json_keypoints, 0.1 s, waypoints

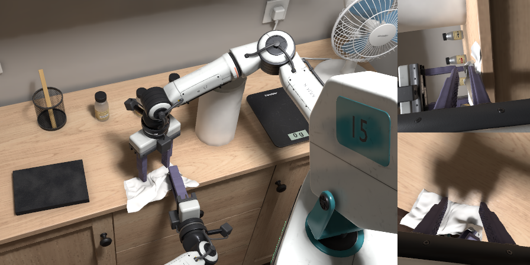R 514 -217 854, 0 0 -100, -43 -90 0, 67. L 456 -214 870, 63 -77 -8, -8 4 -100, 22. Camera 176 516 1962, 19 -62 -76, -92 -39 9
{"right": {"points": [514.5, -217.4, 973.6, 533.1, -178.3, 853.6, 495.5, -256.6, 853.7]}, "left": {"points": [380.5, -120.9, 880.5, 454.0, -213.0, 849.6, 457.3, -214.8, 891.3]}}

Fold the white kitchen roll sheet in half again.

{"right": {"points": [514.4, -217.3, 971.6, 532.8, -178.3, 851.5, 495.1, -256.6, 851.7]}, "left": {"points": [375.6, -128.5, 879.2, 448.4, -221.6, 849.8, 451.4, -223.0, 891.6]}}
